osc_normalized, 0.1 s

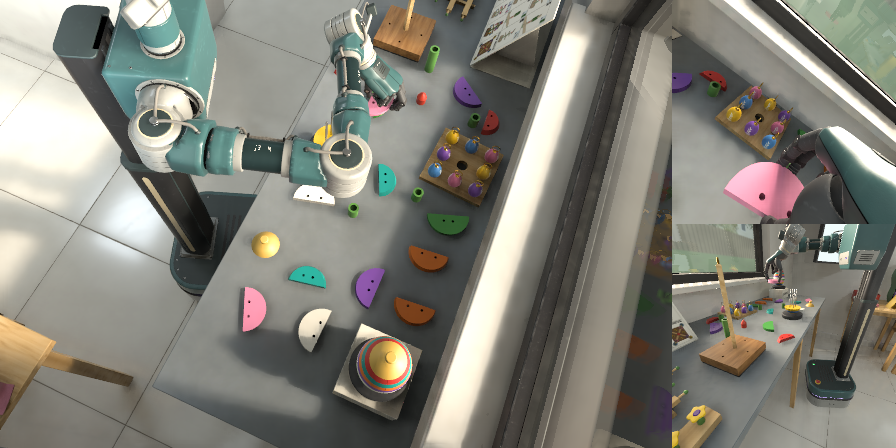R 491 111 1020, -1 1 -100, 93 -37 -1, 48, tips 15 15 124, 23 78 125, 6 78 125, -10 42 56, -22 41 51. Base. Camera 384 -652 2061, 1 38 -93, 100 6 4

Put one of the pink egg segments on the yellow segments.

[-0.116, -0.054, 0.007, -0.001, 0.000, 0.013, 0.32, 0.000, 0.000, 0.000, 0.000, 0.000, 0.000, 0.000, 0.000, 0.000, 0.000, 0.000, 0.000, 0.000, 0.000, 0.000, 0.000, 0.000, 0.000]
